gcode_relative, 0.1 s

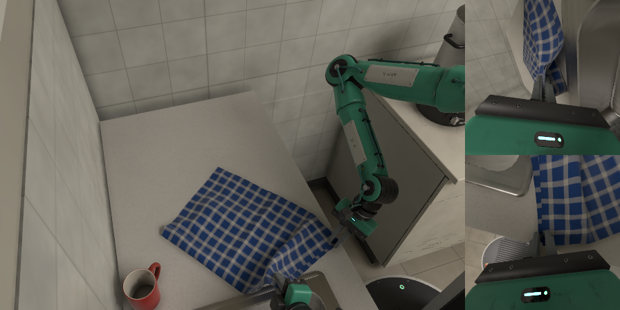R 392 -225 17, 44 9 -90, 42 -90 12, 12. L 609 -143 92, -6 -86 -51, 37 45 -81, 3. Camera 835 175 973, -21 -63 -75, -95 31 1

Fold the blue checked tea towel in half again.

T1 G91 G1 X-0.4 Y0.5 Z0.4 A-0.8 B0.0 C0.0 S7.7
T2 G91 G1 X0.0 Y0.0 Z0.0 A0.0 B0.0 C0.0 S4.9
